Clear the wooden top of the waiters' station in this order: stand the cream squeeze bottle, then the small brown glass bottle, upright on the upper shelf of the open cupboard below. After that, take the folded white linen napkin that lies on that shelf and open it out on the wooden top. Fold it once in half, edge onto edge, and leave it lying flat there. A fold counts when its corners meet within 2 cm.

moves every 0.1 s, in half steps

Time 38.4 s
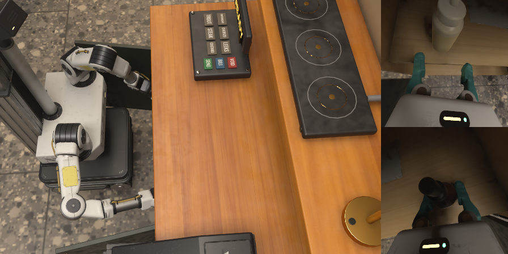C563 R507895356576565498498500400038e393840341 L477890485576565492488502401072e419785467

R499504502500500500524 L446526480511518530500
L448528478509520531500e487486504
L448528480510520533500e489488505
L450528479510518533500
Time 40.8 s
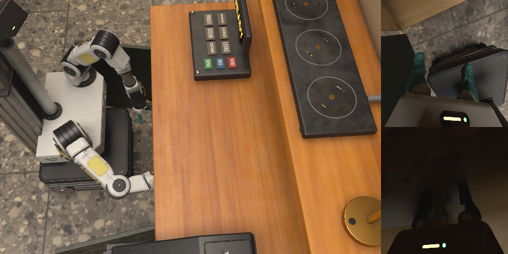C563 R542897399576565503505500400050e431850363 L446907472515598491448500415072e420780480

R550508506
R527504500
R510498497
hold
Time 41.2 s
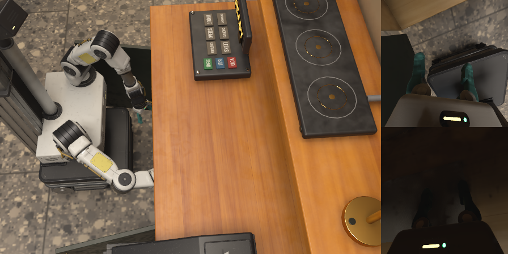C563 R546899400576564503505500400050e436849369 L446907472515598491448500415072e421780479

hold
hold
hold
hold
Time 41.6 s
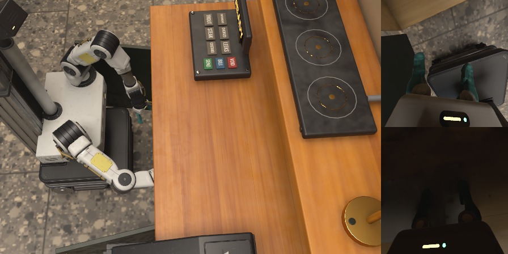C563 R547898400577564503505500400050e436849369 L446907472515598491448500415072e421780479

R500498500 L499500498
hold
R500498500
hold
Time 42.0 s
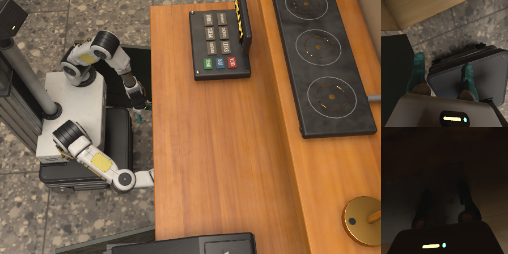C563 R547899399577564503505500400050e436849369 L446907472515598491448500415072e421780479

hold
hold
R498496499
R498498499
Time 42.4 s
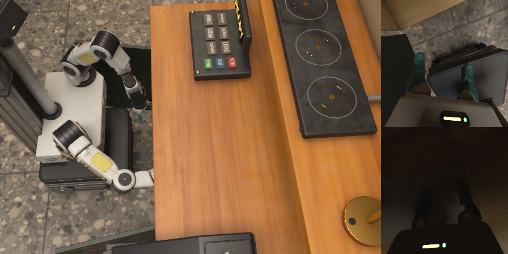C563 R547898399577564503504500400050e436849369 L446907472515598491448500415072e421780479

R498502499
R500508500
R500510500
R498510501
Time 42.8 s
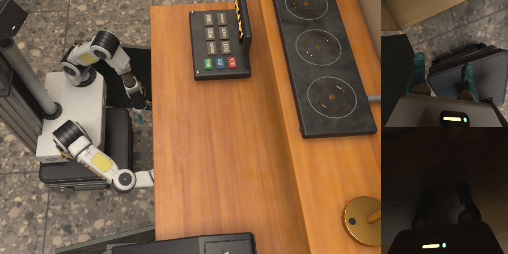C563 R547900399577564503505500400050e436850369 L446907472515598491448500415072e421780479

R498510501
R498510501
R498498501
hold
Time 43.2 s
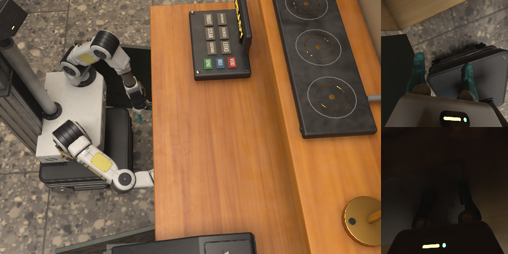C563 R547901399577564503504500400050e436850369 L446907472515598491448500415072e421780479

hold
hold
hold
hold
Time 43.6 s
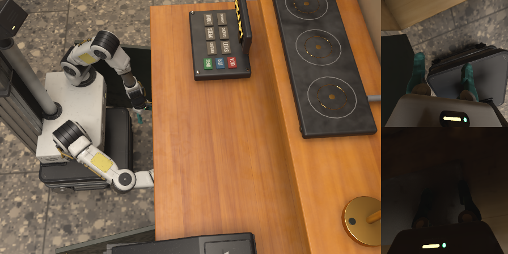C563 R547901399577564503505500400050e436850369 L446907472515598491448500415072e421780479

hold
R499502502500500500490
R499502502501500502490
R498502501501500504490
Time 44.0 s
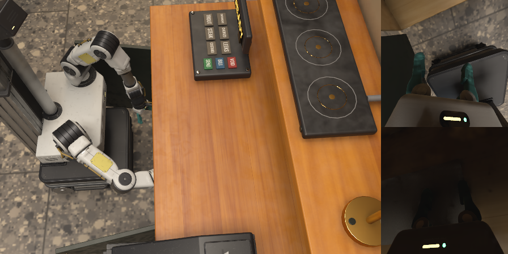C563 R547901399576564503504500400050e436850369 L446907472515598491448500415072e421780479

hold
R499502502499500504490
R499502502499500504490
R499502502501500504490
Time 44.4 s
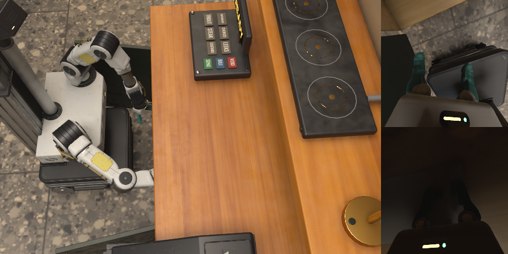C563 R547901399575566503504500400040e436849370 L446907472515598491448500415072e421780479

R499502502501500502490
R499502502499500502500
R499502502499500504490
R498502501501500504490
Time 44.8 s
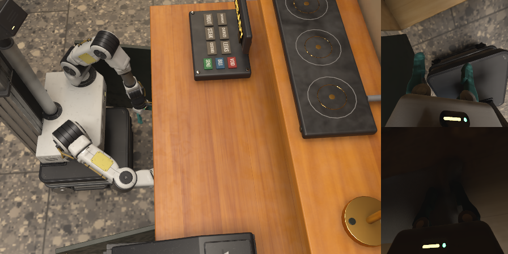C563 R547901399574568503504499400028e437849370 L446907472515598491448500415072e421780479

R498502501501500502490
R500502500501500502490
R501502502501500502490
R499502502500500500495
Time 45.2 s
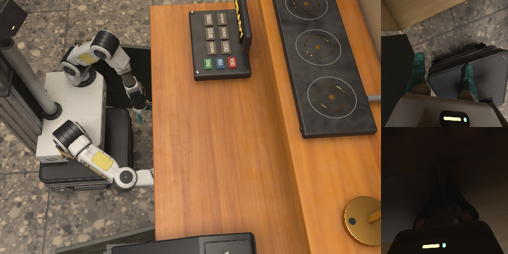C563 R547901399573568503504500400007e437848370 L446907472515598491448500415072e421780479

R499502502500500500495
R498500501
hold
hold
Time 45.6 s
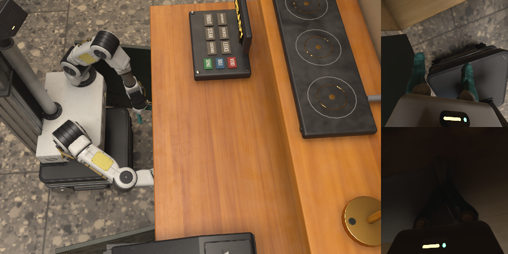C563 R546901399573568503504500400004e437848370 L446907472515598491448500415072e421780479

hold
R480482502501498496500
R461466503500496494500
R442458502502496493500
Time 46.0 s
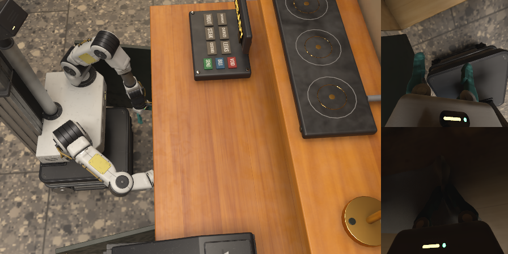C563 R541897399575566504506500400004e434848366 L446907472515598491448500415072e421780479

R430464504500496494500
R411474501e434510444
R396482501
R390486501
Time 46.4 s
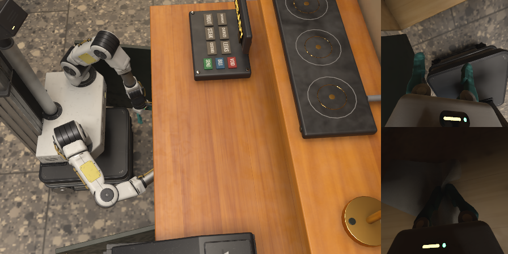C563 R526893399577564505507500400004e420849354 L446907472515598491448500415072e421780479

R390486503
R397490505501492502500
R403492510501482502500
R408494514501470502500
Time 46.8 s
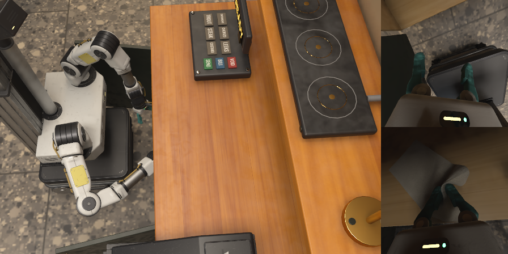C563 R502891400576564512515500401004e405848346 L446907472515598491448500415072e421780479

R411494518500464500500e427464471
R416496520500460500500e435454477
R421496521500460500500
R420496519501460502500
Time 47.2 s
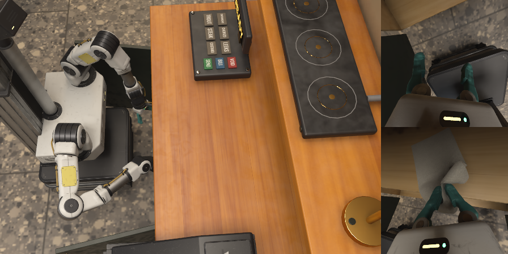C563 R485890404570564531541500409002e391840341 L446907472515598491448500415072e421780479

R422500519501460502500
R426500518501458502500
R428502517500458500500
R432502516500460500500
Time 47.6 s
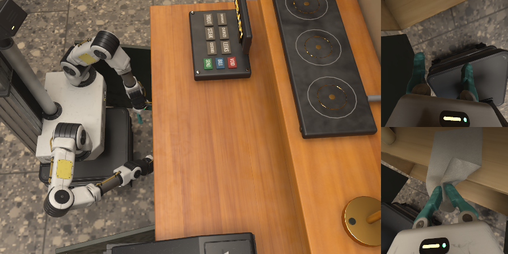C563 R472891407560564547562500421002e387819341 L446907472515598491448500415072e421780479

R435504513500460500500
R439504512500460500500
R441504511500460500500
R445506510501460502500
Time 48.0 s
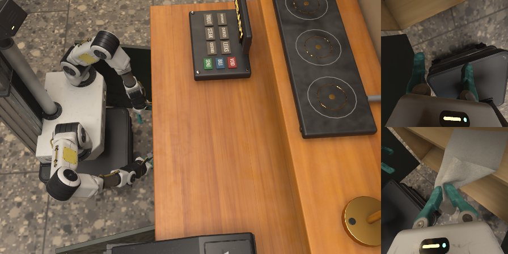C563 R458892409544564563582500443002e396797349 L446907472515598491448500415072e421780479

R444506508501460502500
R444506508500458500500
R446506508500462500500
R464504506498474501500
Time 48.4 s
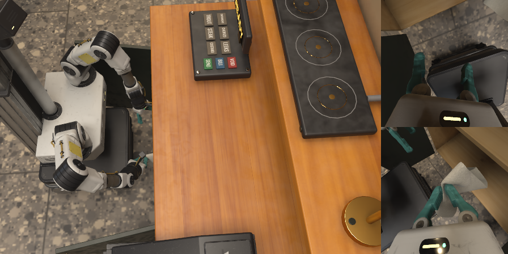C563 R448894410526564572594500466002e403791355 L446907472515598491448500415072e421780479

hold
hold
hold
hold
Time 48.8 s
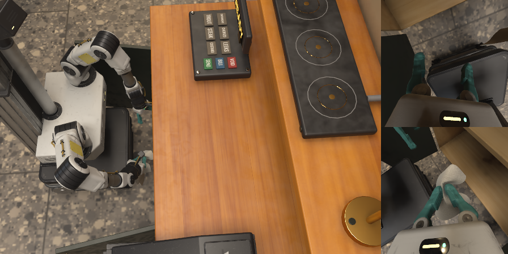C563 R447894411524564573595500469002e404790356 L446907472515598491448500415072e421780479

hold
hold
hold
L498496501
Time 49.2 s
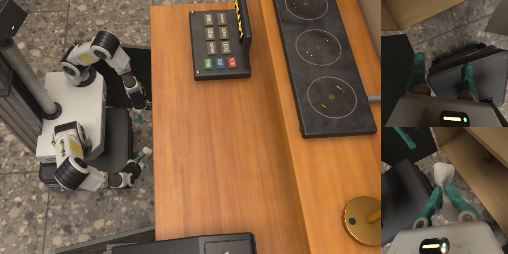C563 R447894411524565573595500469002e404790357 L446907472515598491448500415072e421780479

R500492500 L498492501
R498484501e503486503 L500486500e500486500
R498476501e504478501 L501478502e503480497
R498472501e503474497 L501472502e503472497
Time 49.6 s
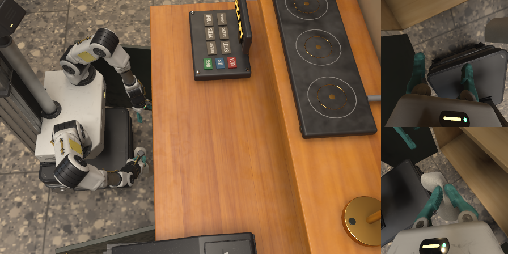C563 R447890411524564573595500469002e405787357 L446904472515598491448500415072e421777479

R500466500e501468498 L498466501e499466498
R500458500e500460500 L498458501e500460500
R498450501500500500500e501454502 L498452501e499454502
R499446502e499448504 L500446500e496450509
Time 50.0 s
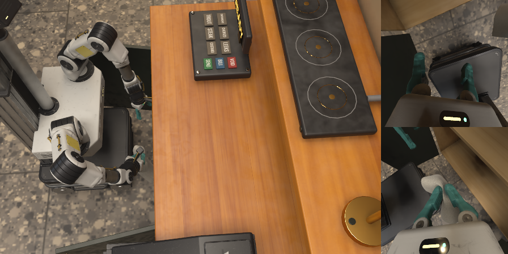C563 R447882410524564573595500469002e405779357 L446895472515598491448500415072e421769480

R499444502e498448507 L500444500e495448512
R499446502e497450505 L501448502e496450509
R498452501e500456500 L499454502e501456502
R498454501e500456500 L498454501e500456500
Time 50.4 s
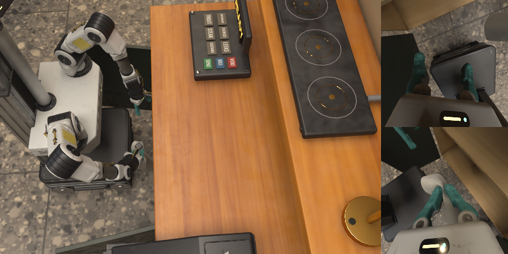C563 R447872411524564573595500469002e404768358 L446886472515598491448500415072e420759481

R498454501e500456500 L498454501e500454500
R498458501e501460498 L500458500e501458498
R498456501e501458498 L501456502e502458499
R500454500e500456500 L498454501e500456500
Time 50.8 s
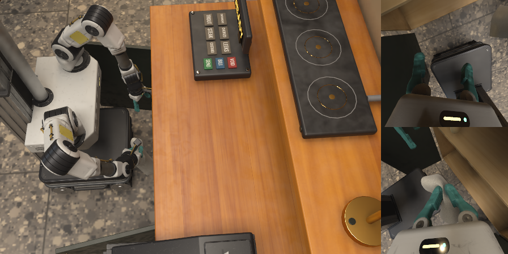C563 R447864411524564573595500469002e404759358 L446877472515598491448500415072e420750481

R501454502e500456500 L498456501e499456498
R499454502e500456500 L498454501e500456500
R498454501e500458500 L501456502e500456500
R498456501e500458500 L501456502e500456500
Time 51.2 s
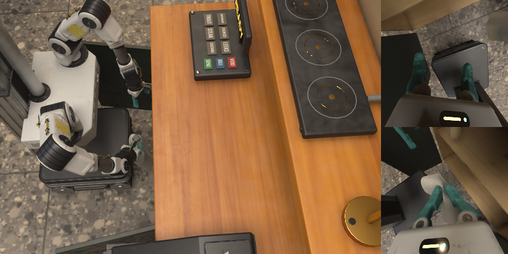C563 R447853411524564573595500469002e404750358 L446867472515598491448500415072e420741481

R498456501e502460499 L498458501e500458500
R499456502e502458499 L498456501e500458500
R498452501e500454500 L498452501e499454502
R498454501e500456500 L498454501e500456500
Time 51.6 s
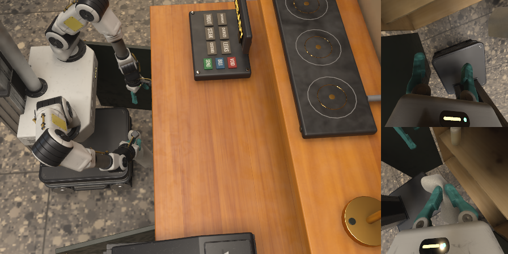C563 R447845411524564573595500469002e404741358 L446859472515598491448500415072e420732481

R498456501e501458498 L499456502e501458498
R499454502e500456500 L499454502e500456500
R499452502e500456500 L500454500e500456500
R499454502e500458500 L498456501e501458498
